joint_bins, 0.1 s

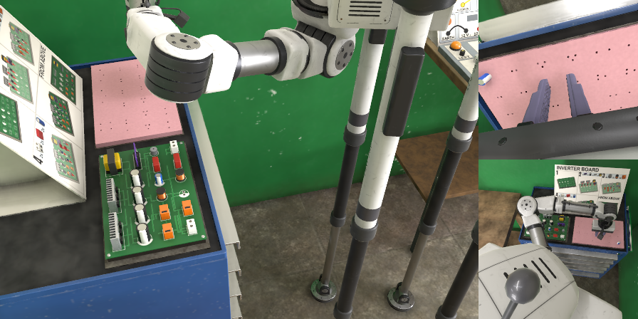R joints -53 107 84 124 -108 -86 -90, 620 -77 1036, -1 0 -100, -33 95 0, 24. Torso joints 688. Base. Camera 308 914 1732, 8 -71 -70, -100 -10 -2

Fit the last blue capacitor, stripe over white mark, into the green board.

137 129 130 124 128 129 124 55 128 128 128 128
